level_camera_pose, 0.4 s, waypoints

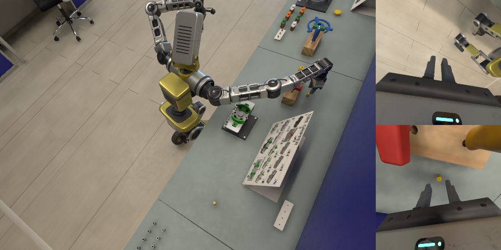R 575 1238 850, 0 100 0, 9 0 100, 35. L -58 1119 1320, -1 100 0, -30 0 -95, 16. Base. Camera 1316, -12 88 47, 99 13 0
R644809462500600500509500600035 L485780580499600500470500405016 B500500500

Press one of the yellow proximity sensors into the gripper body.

R644815463500600500513500599035
